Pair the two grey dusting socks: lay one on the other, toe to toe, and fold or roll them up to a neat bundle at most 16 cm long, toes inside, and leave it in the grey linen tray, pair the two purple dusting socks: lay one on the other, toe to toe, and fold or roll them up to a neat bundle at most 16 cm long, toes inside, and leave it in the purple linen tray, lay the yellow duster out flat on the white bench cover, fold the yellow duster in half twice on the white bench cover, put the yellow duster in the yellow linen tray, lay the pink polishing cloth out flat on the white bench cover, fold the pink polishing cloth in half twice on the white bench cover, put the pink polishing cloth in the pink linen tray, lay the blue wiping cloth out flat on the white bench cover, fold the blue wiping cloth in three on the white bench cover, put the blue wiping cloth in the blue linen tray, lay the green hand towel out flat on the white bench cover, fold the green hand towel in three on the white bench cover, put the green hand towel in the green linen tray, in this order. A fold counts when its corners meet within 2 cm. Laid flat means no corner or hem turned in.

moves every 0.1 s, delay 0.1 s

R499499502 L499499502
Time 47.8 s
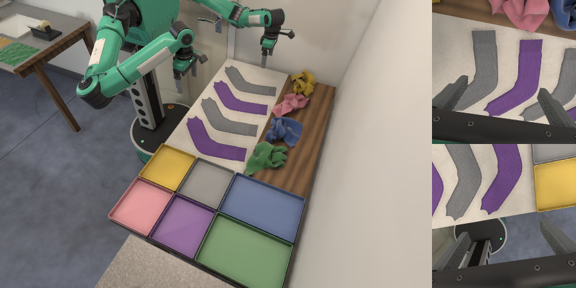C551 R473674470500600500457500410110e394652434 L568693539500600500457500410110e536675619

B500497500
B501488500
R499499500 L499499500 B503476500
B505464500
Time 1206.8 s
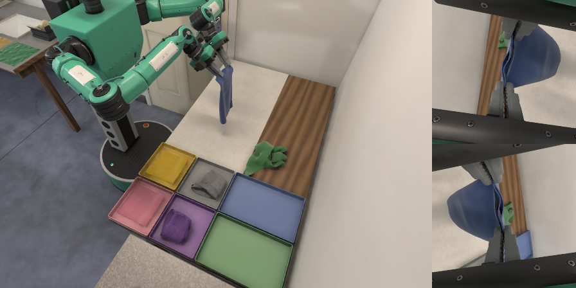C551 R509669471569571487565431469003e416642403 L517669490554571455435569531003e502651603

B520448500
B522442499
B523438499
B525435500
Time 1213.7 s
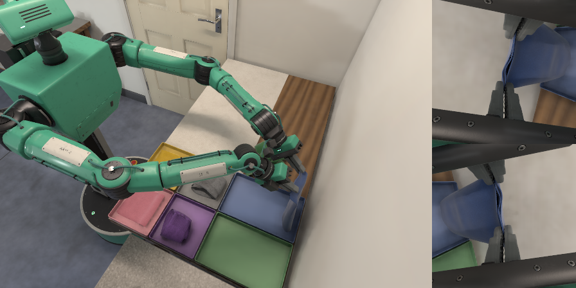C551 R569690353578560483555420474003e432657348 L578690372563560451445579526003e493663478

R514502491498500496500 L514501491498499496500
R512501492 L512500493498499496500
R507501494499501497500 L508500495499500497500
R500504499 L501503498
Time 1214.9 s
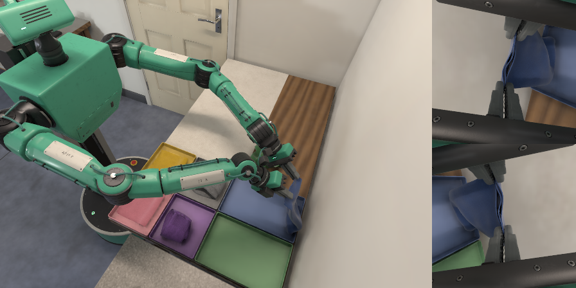C551 R564702355577562482557422473003e430663344 L573703373562562452443578527003e493668482

R479515509503499505500 L479517509502500505500
R481515508503500504500 L482516508502500504500
R483514507502500504500 L485514508502500504500
R486512507501500504500 L487512507502500504500
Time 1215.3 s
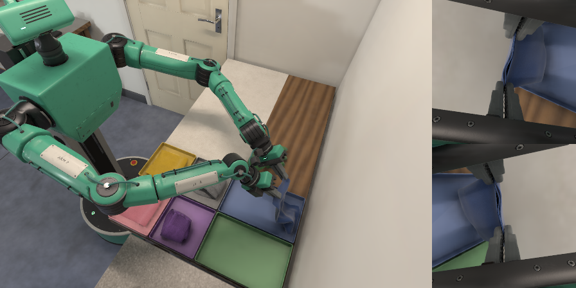C551 R557708358573567485561426471003e427665340 L566709376558566453439574528003e493671486

R489510505501500503500 L489510506502500503500
R493506503501500502500 L493505503
L496501501
hold
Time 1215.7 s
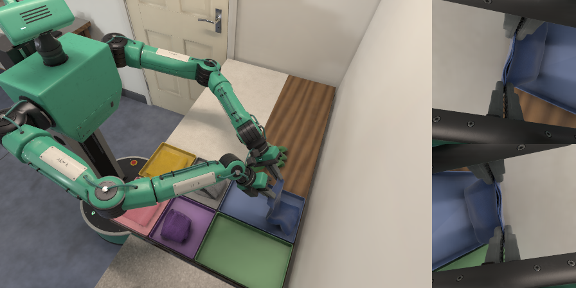C551 R554712360570570486564429470003e426667338 L563713378556569455436571530003e493672488

hold
hold
hold
hold
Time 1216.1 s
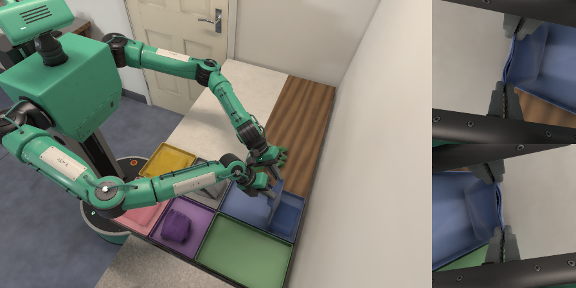C551 R554712360570570486564429470003e426667338 L563713378556569455436571530003e493672488

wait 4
R494504502501500501500 L494504502501500501500
R490510505501500502500 L490509505501500502500
R486513507501500503500 L487512507501500503500
R484514509501500503500e497505497 L485513508501500503500
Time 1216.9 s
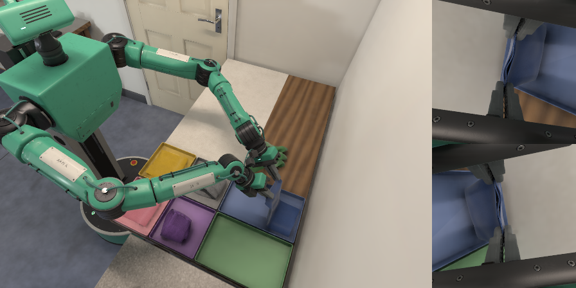C551 R552715361569571486565431469003e425669337 L561715379555571455435570530003e493674490

R482517510502500503500e496506496 L483517508502500504500
R480520509502500504500 L481519509502500504500
R480521509503500505500 L480521509502501505500
R479523509503500505500 L479524510503500505500
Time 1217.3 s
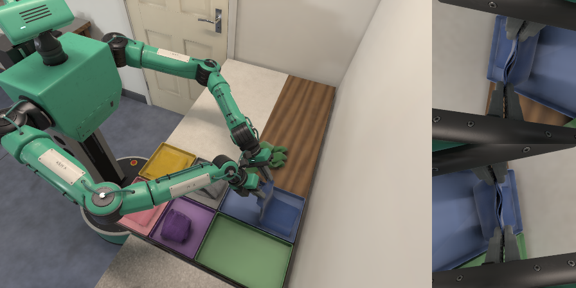C551 R545722364566574488568434468003e423670335 L555721382551574457432566532003e493676493

R478523509503500506500 L478523510503500506500
R477524510502500506500 L477523509503500506500
R478523510502500506500 L478523510502500505500
R479524510502500505500 L478523510502500505500
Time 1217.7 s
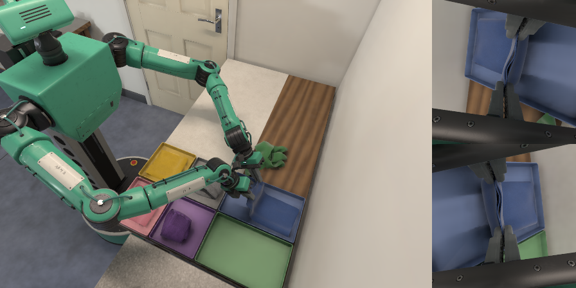C551 R536733369560580491573441466003e420676332 L545733386544580460426558534003e492682498

R480523509503500504500e496510498 L479523510502500505500e499508506
R481521508502500504500 L481521508502500504500
R483520507502500504500 L484520507502500503500
R486519506 L487518507502500502500
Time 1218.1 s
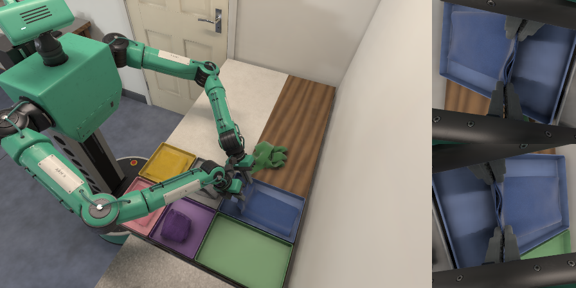C551 R529742372555583493576446464003e418679331 L538741390540583462423553536003e492684501

R488517505501500502500 L489517506501500502500
R491513504501500502500 L490513505501500502500
R494507502 L494507503
L497502501
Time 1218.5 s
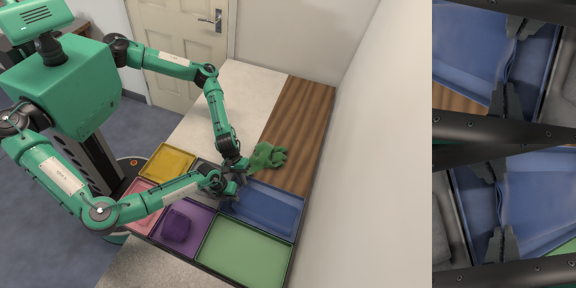C551 R524749374552585494578450463003e417683330 L533749392538585463422550536003e491687502

hold
hold
L499499500
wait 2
R500499500
hold
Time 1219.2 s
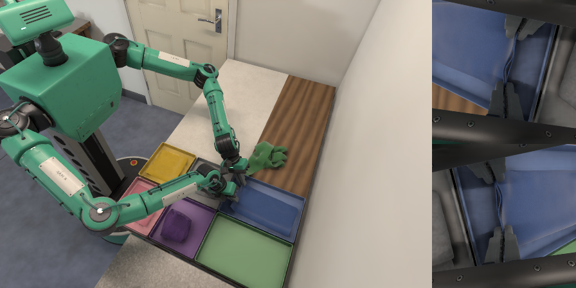C551 R524750374552585495578450463003e417683330 L533749393537585464421550537003e490688502

hold
hold
R500498500500500500514 L500499500500500500514
R502498499500500500518 L501498499500500500519
R503497498 L502497499
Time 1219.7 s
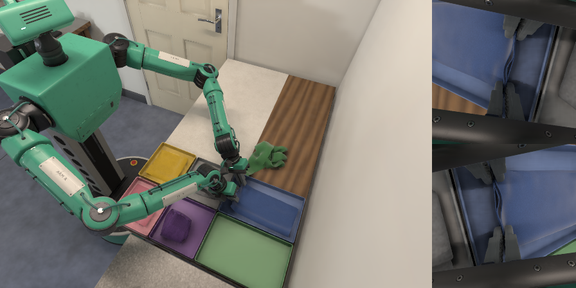C551 R524750374552585494578450463014e417683331 L533750393537585464421550537016e490688502

R503497498500500500507 L503497499500500500506
R501496500 L501497499
R499497502501500501500 L498498500500500501500
R495498503501500503500 L494498502501500503500
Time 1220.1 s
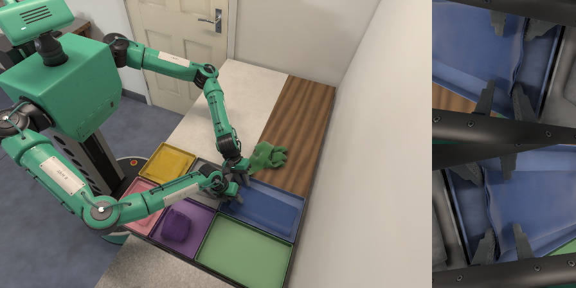C551 R526749373552585495578450463028e417683331 L534749392537585464421550537028e491687501

R492499503502500504500 L492499504502500504500
R492498503503500505500 L492497504503500505500
R493496502503500506500 L494495504503500506500
R495489502503499507500 L495489501503500508500
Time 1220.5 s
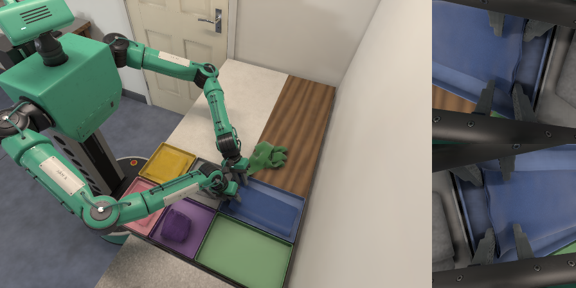C551 R523749374547588497581456461028e417682331 L532749393532588466419544538028e491687502

R497484502504500509500 L497484501504500509500
R500478500505500510500 L501477499505500509500
R503475499505500510500e512485511 L503475498505500509500
R502482498 L502482498503500506500
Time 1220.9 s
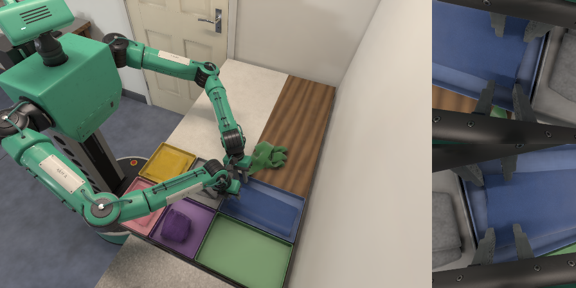C551 R523743375536593502586468460028e420679333 L531743394521593471414532540028e492683499

R500492500501500502500 L500492499501500503500
hold
hold
R499499500 B500501500
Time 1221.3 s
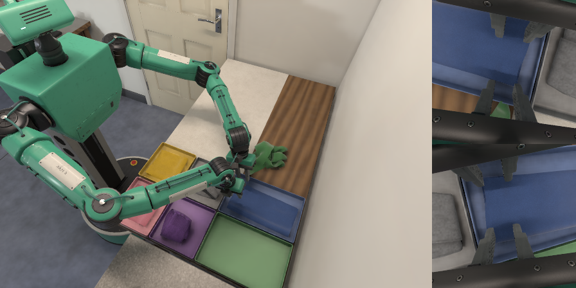C551 R523739374531595505587474459028e422676334 L532738393515595473412526541028e492680496

B500509500
L499499501 B500523500
B499539500
B499551500
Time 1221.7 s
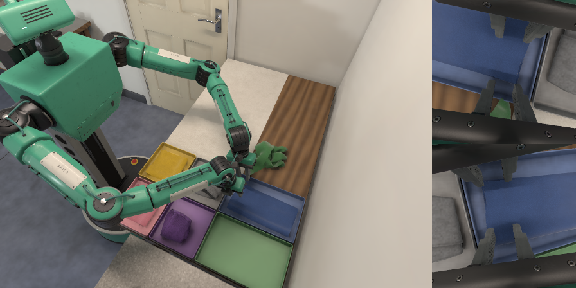C551 R526739379531595505587474459028e425676342 L534738397516595474413526541028e496680504

B499556500
B500556500
B500550500
B500538500
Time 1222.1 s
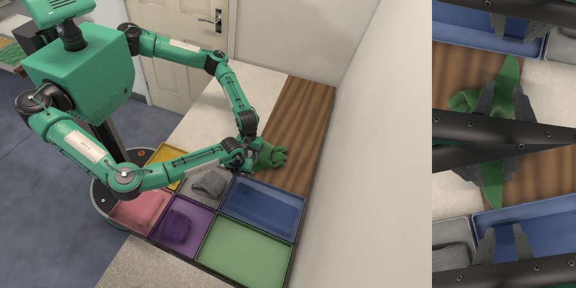C551 R536738401531595505587474459028e435676362 L545738420516595473412526541028e506680524

B499523500
hold
hold
hold
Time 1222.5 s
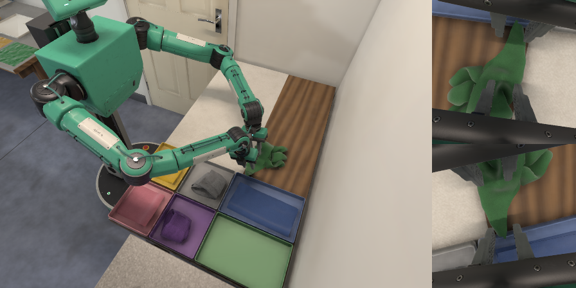C551 R539739409531595504587474459028e437676367 L548738427515595473412526541028e508680529

hold
hold
hold
hold
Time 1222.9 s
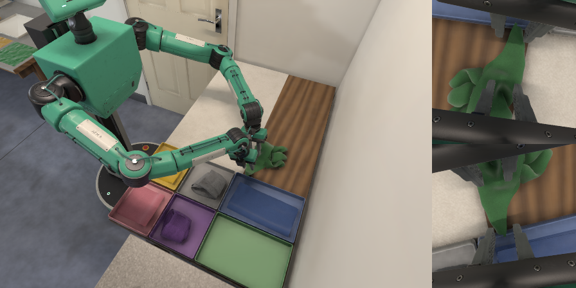C551 R539739408531595505587474459028e437676368 L548738427516595473412526541028e508680529

hold
R498502500500500501507 L499495503499500500500
R498505500500500501515 L500492507497501500504
R498508501500500502500 L500490510496501500500
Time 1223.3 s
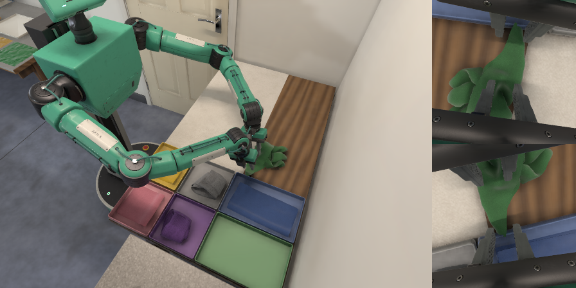C551 R539739408530595505587474459035e437676368 L548738427516595473412526541028e508680530

R499509500500500503509 L499490511496501499500
R499511500501500504500 L499489510495502499500
R498513500501501504500 L499489510495502500500
R498514500501501504500 L499489511495501500500
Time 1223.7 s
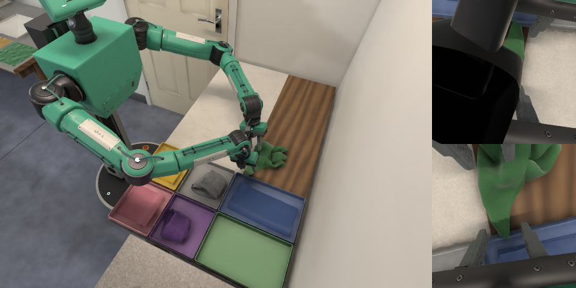C551 R539744408525597506589479459052e439679371 L548733431516593465414530541032e508680540

R498513500500500504500 L498488511495501500500
R499512500500500503500 L497487512495502500500
R499510500500500502500 L496486512494502500505
R499508499 L496485512494502500500
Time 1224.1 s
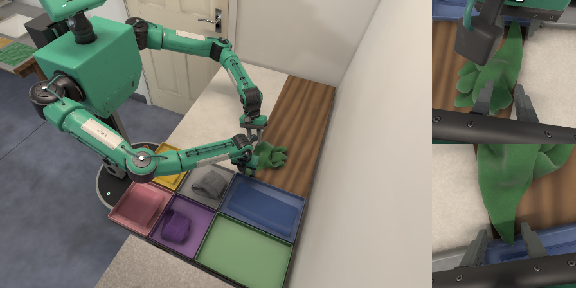C551 R539749408521598506589484458052e440680374 L548729436515590459414532540032e508680546

R499506499 L496486512494502499500
L497491507496501499497
L497496503
hold
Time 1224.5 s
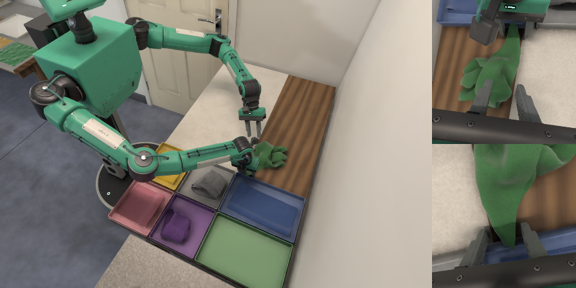C551 R539752408520598506589484458052e440682375 L547724440515587452416536539034e507680554

hold
hold
hold
R498499500500500500489 L496493505498501501504
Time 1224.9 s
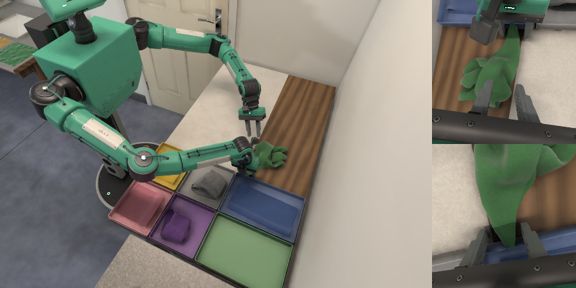C551 R539752408520598506589484458052e440682375 L546724440515586452416536539034e507680554

R499499500500500500479 L493487509495500501500
L492484513493497504500
R499498500500500500490 L490484514491493507500
R500499499 L489484514490491509500
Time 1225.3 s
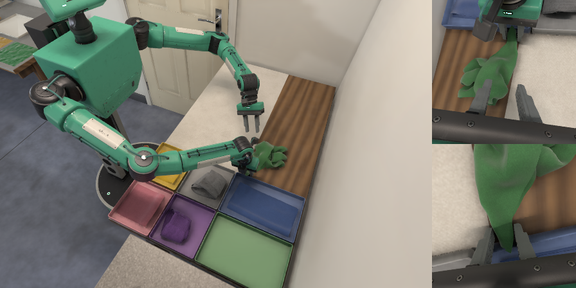C551 R539752408520598506589484458022e440682376 L544720444512583446413535534038e505680560

R500499499500500500492 L488483513490490510500
L487483512490490511500e492500523
R499499499500500499492 L485484511489490511505e491500523
L483485512489490511500
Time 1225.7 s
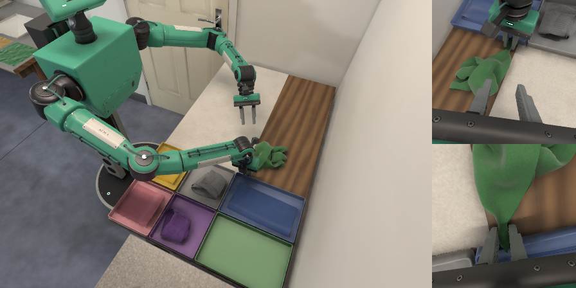C551 R539752408520598506589485458014e441682376 L539713450510576436405526516038e502680571

R499499499500500500493 L483485512489491511500
L483486512490491511500
R499499500500500500493 L483486512490490510500
L481487511490490509500
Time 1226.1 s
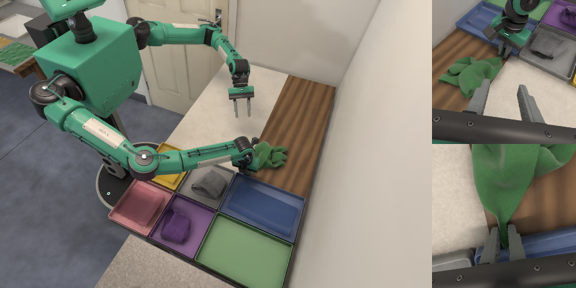C551 R540752407520598506589484458013e441682376 L532707456509565425401510497043e495681584

L481487510489492508500
L482489509489495506500
L485491508490497502500
L490494504494499500500
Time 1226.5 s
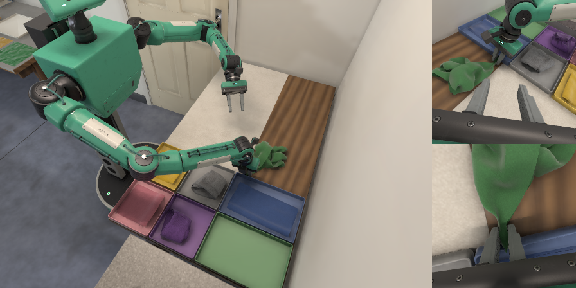C551 R540752407520598506589484458013e441682376 L525703460510555417401500488043e491681592

hold
L498499499
L499500499500500500500
R498498500 L497499501499500500505
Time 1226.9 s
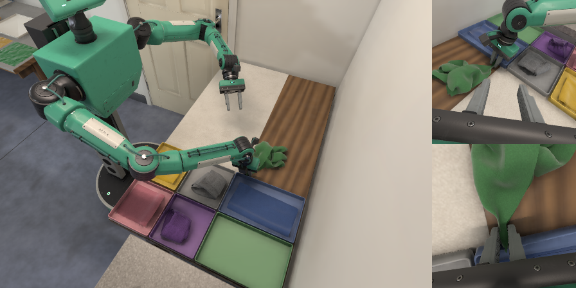C551 R540752407520598506589484458013e441682376 L524702460511552416401500487043e488681595

R498493501500500499500 L491496503495499499500
R499487503 L485494505491499498500
R499482505499500498500 L482494506490499498500
R499479506499500497500 L482494505489499499500
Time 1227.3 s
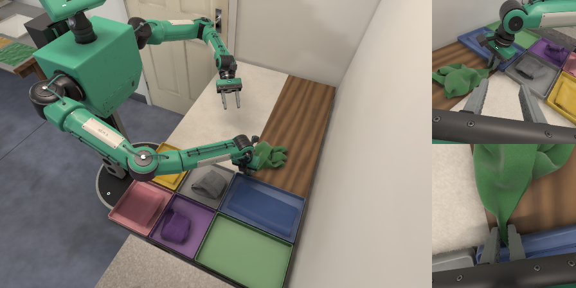C551 R540748409522598505589483458013e441680375 L519700462513543411401501486048e484681600

R499476506499500497500e501487495 L483494504489499499500
R499474506499500497500 L484495503490499498500e490499511
R499474507498500497500 L484496503491499498500
R499475507498500497500 L485497503491499499504
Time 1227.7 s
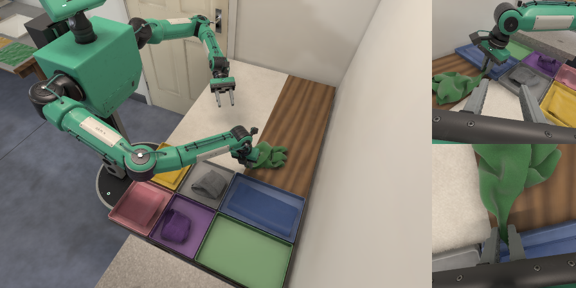C551 R540738411526596503588477458013e440674372 L513699464515530406401501484048e479680605

R499477507499500497500 L485498502491499499500
R500478505 L487497502492499499500
R499482504499500498500 L487497502493499499500
R499485504 L487497501493500499500
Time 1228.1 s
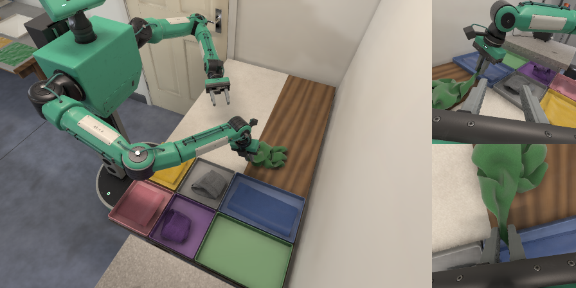C551 R540730414529596501587474459013e441671371 L508698465517518403401500483052e476681608

R499491502 L491498500
R499496501500500499500
R499499500 L497499499500500500503
L497499499
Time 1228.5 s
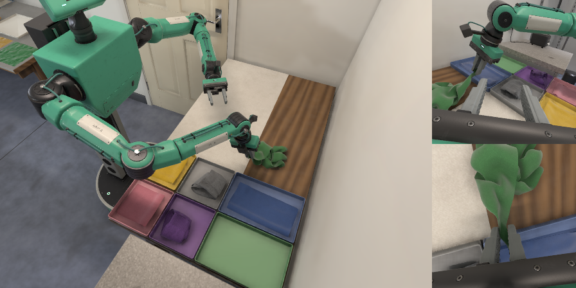C551 R540728415531595501587472459013e441670371 L507698466517514402401500483053e475680609

L497499499500500500495
hold
hold
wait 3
L497498498
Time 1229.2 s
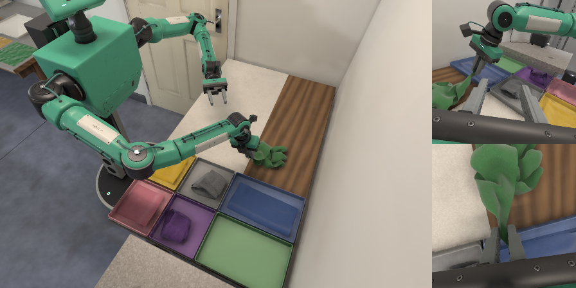C551 R540727415531595501587472459013e441670371 L506698466517514402401500483050e475680609

hold
hold
hold
R499495501
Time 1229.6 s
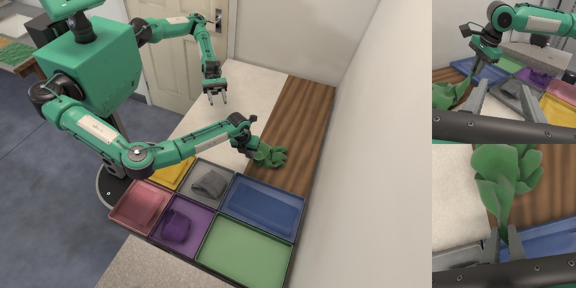C551 R540728415531595501587472459013e441670371 L506698466517514402401500483050e475681609

R499490502500500499500
R499487503
R499487504500499498500
R500486504500499498500
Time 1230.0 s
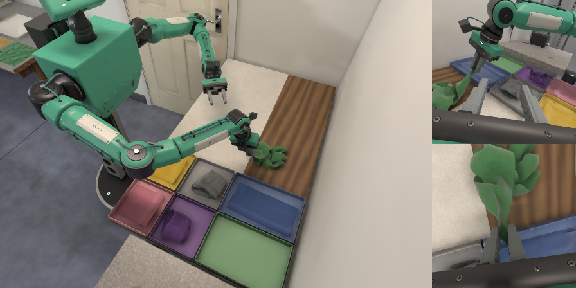C551 R540724416532595501587471459013e441668370 L506698466517514402401500483050e475681609

R500485503500500498500
R500484504500500498500
R500483504500499498500
R501482505500499498500
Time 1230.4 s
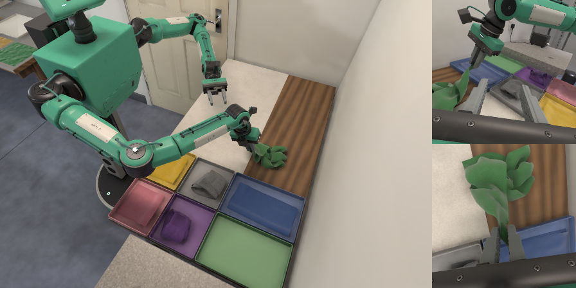C551 R541718418535594501586469460013e441666370 L506698466517514402401500483050e475681609

R501480505500500497500e502489501
R500479505500500497500
R499476504 L498499499
R499475504501499498500
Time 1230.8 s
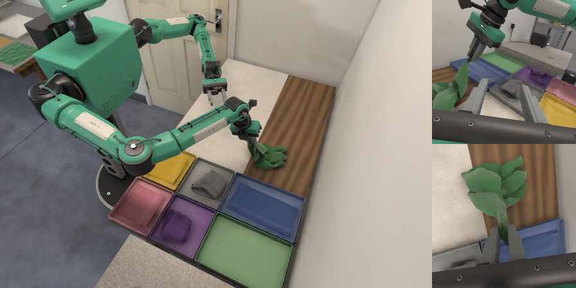C551 R542710420538592501585465460013e441662370 L506698466517514402401500483050e475682609

R499473505500499497500
R499472505500500496500
R498468505500500496500
R498467504500499496500
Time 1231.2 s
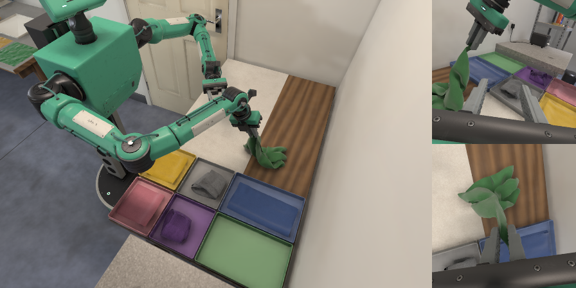C551 R542699422542591501584462460013e441657369 L506698465517514402401500483050e475682609

R498466504500499495500e500483500 Le501501498
R498464505500499495500
R498463504499499495500
R497462504499499495500
